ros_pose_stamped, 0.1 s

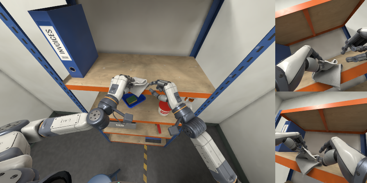R 425 -35 1363, 61 71 -35, 50 0 87, 5, tips 15 32 125, 15 61 126, 6 44 74, -10 40 66, -21 39 60. L 449 59 1364, 76 -40 -51, -56 -1 -83, 0, tips 14 -38 125, 16 -55 126, 7 -44 65, -10 -42 58, -21 -41 53. Camera 119 7 1666, 67 6 -74, 8 -100 0
right_pose: {position: {x: 0.4249, y: -0.0346, z: 1.3630}, orientation: {x: 0.430, y: 0.700, z: 0.562, w: 0.093}}
right_gripper: {position: 0.0049}
right_thumb: {thumb_x: 0.0153, thumb_y: 0.0324, thumb_z: 0.1247}
right_index: {index_x: 0.0153, index_y: 0.0612, index_z: 0.1259}
right_middle: {middle_x: 0.0062, middle_y: 0.0435, middle_z: 0.0741}
right_ring: {ring_x: -0.0095, ring_y: 0.0403, ring_z: 0.0657}
right_little: {little_x: -0.0210, little_y: 0.0390, little_z: 0.0596}
left_pose: {position: {x: 0.4490, y: 0.0589, z: 1.3645}, orientation: {x: -0.548, y: 0.674, z: -0.454, w: 0.196}}
left_gripper: {position: 0.0000}
left_thumb: {thumb_x: 0.0143, thumb_y: -0.0383, thumb_z: 0.1252}
left_index: {index_x: 0.0161, index_y: -0.0552, index_z: 0.1265}
left_middle: {middle_x: 0.0066, middle_y: -0.0443, middle_z: 0.0651}
left_ring: {ring_x: -0.0100, ring_y: -0.0423, ring_z: 0.0578}
left_little: {little_x: -0.0213, little_y: -0.0408, little_z: 0.0526}

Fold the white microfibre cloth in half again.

right_pose: {position: {x: 0.4248, y: -0.0344, z: 1.3632}, orientation: {x: 0.430, y: 0.700, z: 0.562, w: 0.093}}
right_gripper: {position: 0.0047}
right_thumb: {thumb_x: 0.0153, thumb_y: 0.0326, thumb_z: 0.1246}
right_index: {index_x: 0.0155, index_y: 0.0611, index_z: 0.1259}
right_middle: {middle_x: 0.0061, middle_y: 0.0437, middle_z: 0.0734}
right_ring: {ring_x: -0.0096, ring_y: 0.0404, ring_z: 0.0651}
right_little: {little_x: -0.0212, little_y: 0.0389, little_z: 0.0595}
left_pose: {position: {x: 0.4451, y: 0.0505, z: 1.3562}, orientation: {x: -0.530, y: 0.661, z: -0.469, w: 0.248}}
left_thumb: {thumb_x: 0.0155, thumb_y: -0.0490, thumb_z: 0.1220}
left_index: {index_x: 0.0180, index_y: -0.0433, index_z: 0.1226}
left_middle: {middle_x: 0.0067, middle_y: -0.0443, middle_z: 0.0652}
left_ring: {ring_x: -0.0101, ring_y: -0.0424, ring_z: 0.0571}
left_little: {little_x: -0.0209, little_y: -0.0408, little_z: 0.0528}
